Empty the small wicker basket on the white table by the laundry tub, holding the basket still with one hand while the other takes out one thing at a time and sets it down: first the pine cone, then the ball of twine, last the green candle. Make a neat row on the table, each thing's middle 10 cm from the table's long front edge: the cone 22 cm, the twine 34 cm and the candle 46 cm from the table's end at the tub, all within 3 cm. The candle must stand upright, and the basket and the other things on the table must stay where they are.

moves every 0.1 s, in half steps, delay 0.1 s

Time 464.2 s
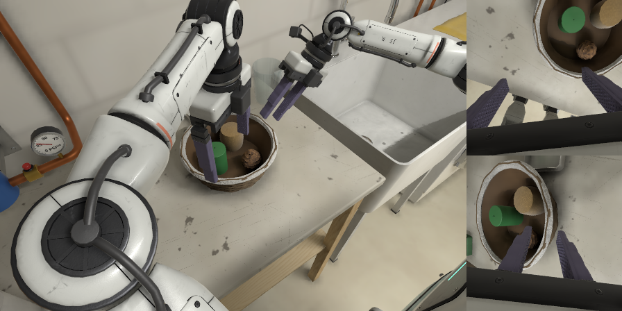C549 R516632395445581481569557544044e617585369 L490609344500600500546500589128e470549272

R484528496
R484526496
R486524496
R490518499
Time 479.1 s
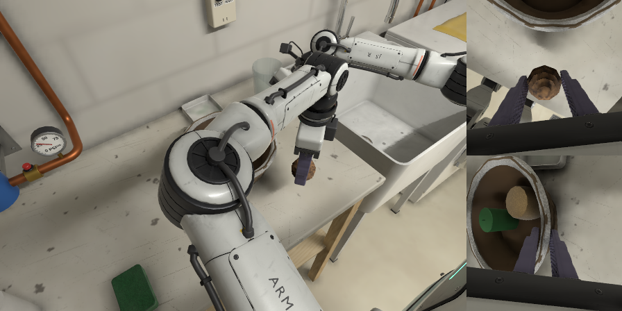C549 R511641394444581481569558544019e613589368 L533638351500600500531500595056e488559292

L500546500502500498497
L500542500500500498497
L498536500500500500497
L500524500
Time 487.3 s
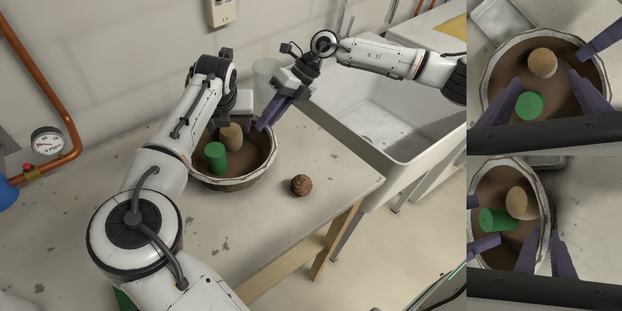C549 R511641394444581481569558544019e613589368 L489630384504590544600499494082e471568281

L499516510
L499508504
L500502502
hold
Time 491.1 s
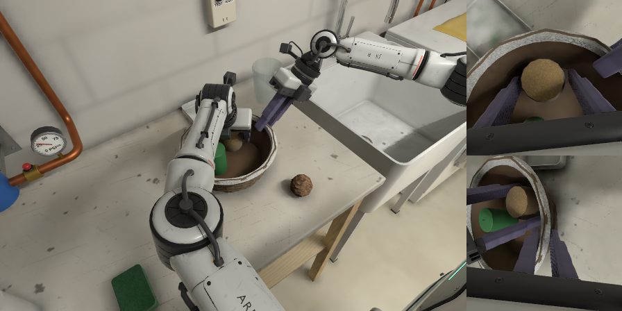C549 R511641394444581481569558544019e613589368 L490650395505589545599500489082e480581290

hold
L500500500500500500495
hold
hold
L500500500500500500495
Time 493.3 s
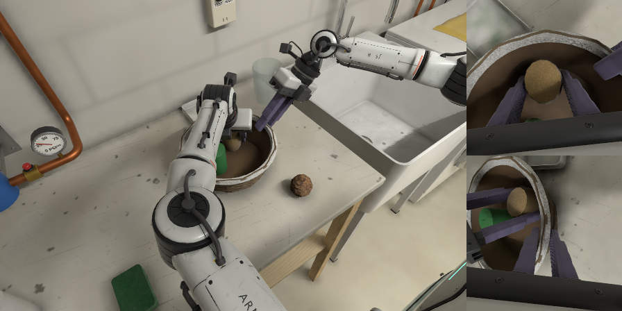C549 R511641394444581481569558544019e613589368 L490650395505589545599500489058e481581290

L500494500500500500505
L500488500
L500476500
L500464500500500500505
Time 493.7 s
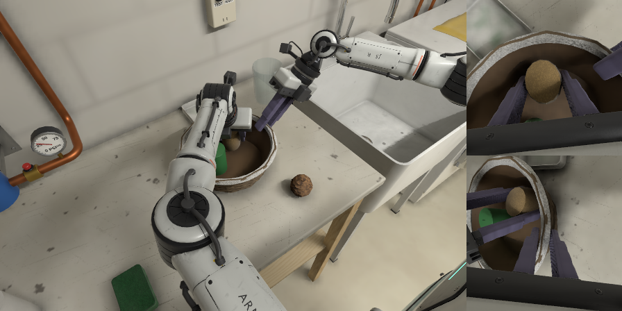C549 R511641394444581481569558544019e613589368 L490649395505589545599500489056e481581290

L500454500
L502452498e498472498
L500452498e499470496
L500454498e500474498
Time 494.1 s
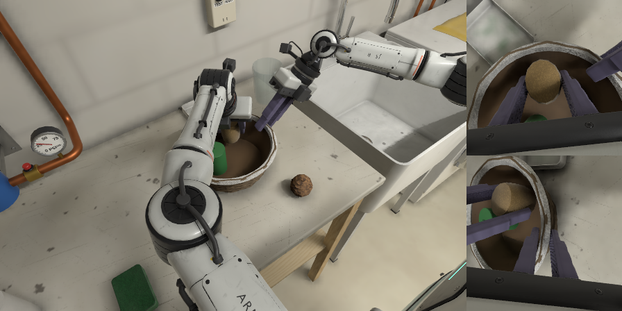C549 R511641394444581481569558544019e613589368 L490640395505589545599500489055e480576290

L503454496e499478496
L503454490e493478493
L505458480e484470482
L508460471e475468473
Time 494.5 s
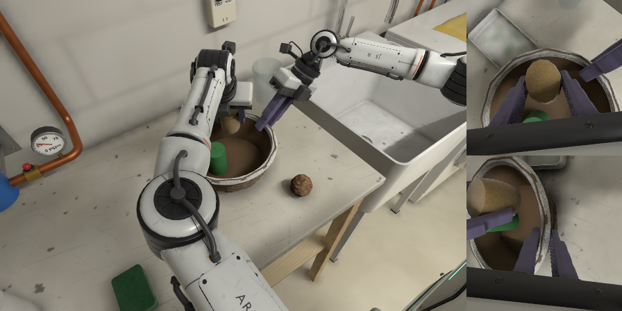C549 R511641394444581481569558544019e613589368 L490629394505589545599500489055e478569288

L511470463500502500505
L511482461
L513488459498500498500
L516492458
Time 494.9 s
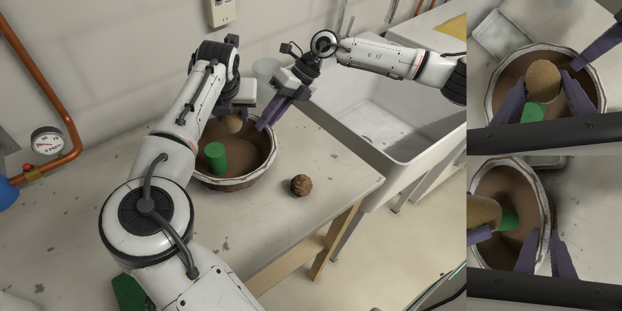C549 R511641394444581481569558544019e613589368 L492623387505589546599501489055e473565282

L514492455
L514494453
L516496452
L517498450e478484465
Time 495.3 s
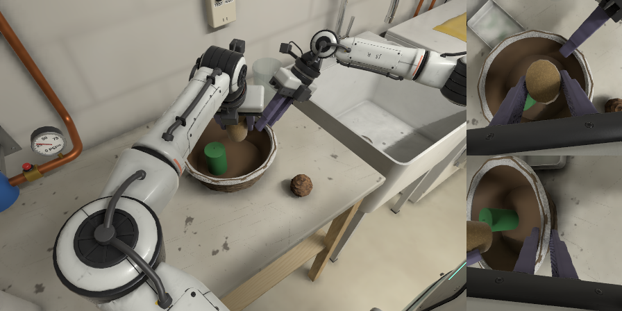C549 R511641394444581481569558544019e613589368 L495622377505589545599500489055e467563275

L515498449
L516500452
L516502454
L516502452
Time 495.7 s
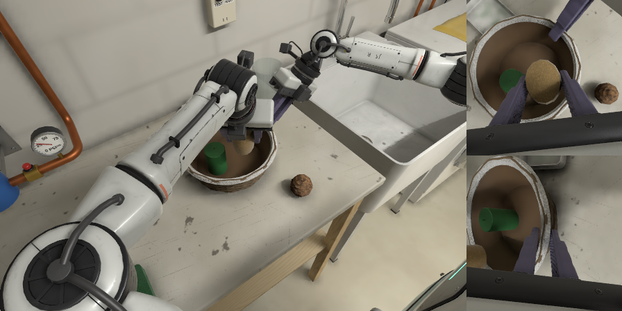C549 R511641394444581481569558544019e613589368 L499621365505589545599500489055e462560266

L517504450
L515506449
L515508449e488492470
L514510451
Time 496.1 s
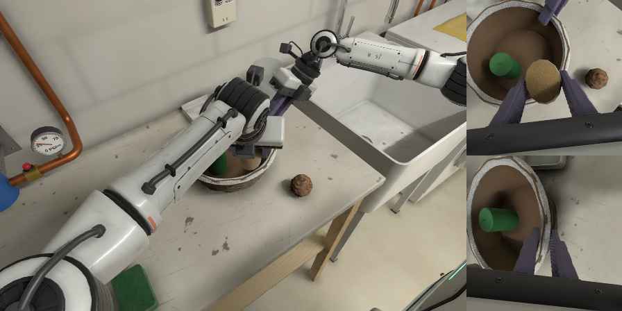C549 R511641394444581481569558544019e613589368 L502622355505589545599500489055e459560261

L514510455
L513512459
L513516463
L510520467
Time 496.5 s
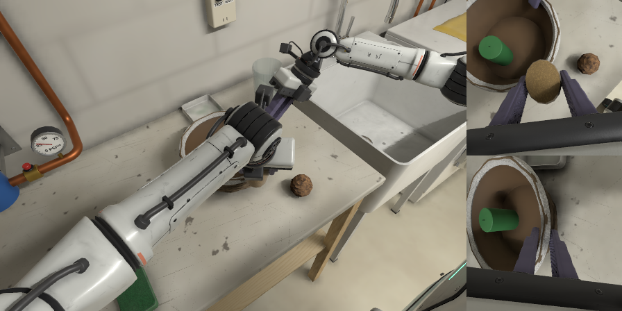C549 R511641394444581481569558544019e613589368 L505625345505589545599500489055e456559255

L510530471
L509540475
L507546479
L504550484e496518499
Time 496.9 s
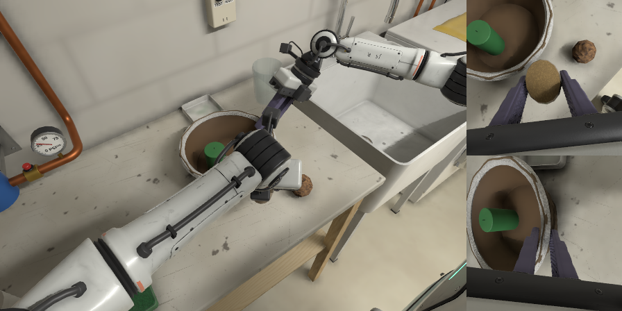C549 R511641394444581481569558544019e613589368 L508631338505589545599500489055e454562252

L503548492e499518506
L502546498e499520508
L500544500e501518508
L500542500
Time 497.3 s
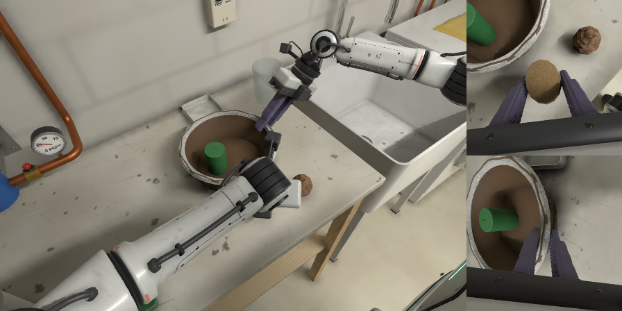C549 R511641394444581481569558544019e613589368 L508642336506589545599499489055e454567253

L500532498
L500518498
L500510498
hold
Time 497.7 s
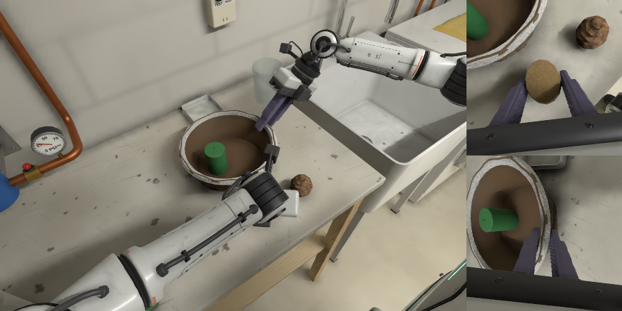C549 R511641394444581481569558544019e613589368 L508650336505589545599499489055e454570254

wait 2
L500500500
L500502502
L500504500
L500506500
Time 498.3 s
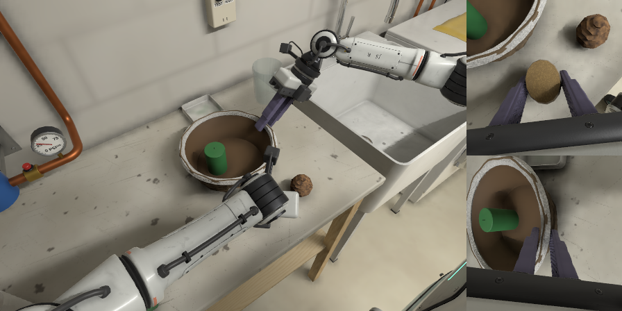C549 R511641394444581481569558544019e613589368 L508650336505589545599499489055e454571254

L500506500
L500504500
L500504498
L500504498
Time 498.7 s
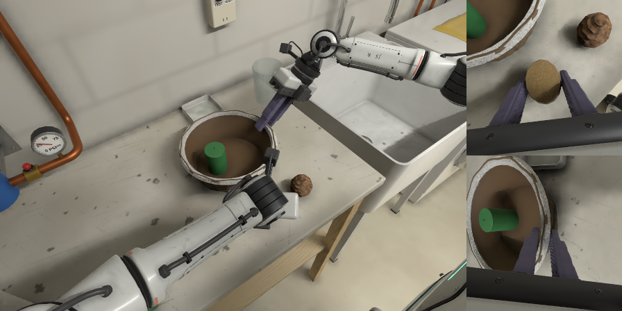C549 R511641394444581481569558544019e613589368 L508652336505589545599499489055e454571254

L500500500
R500500500
hold
hold
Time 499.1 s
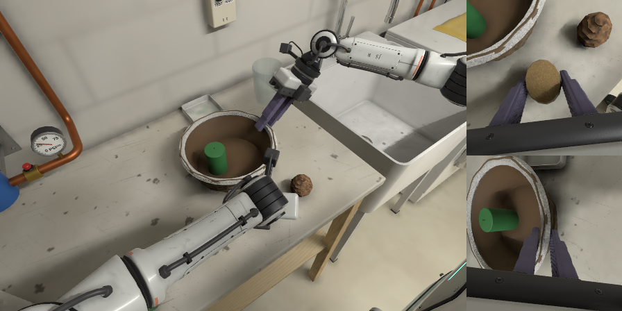C549 R511641394444581481569558544019e613589368 L508652336505589545599500489055e454571254

hold
hold
L500500500500500500514
L500500500500500500508
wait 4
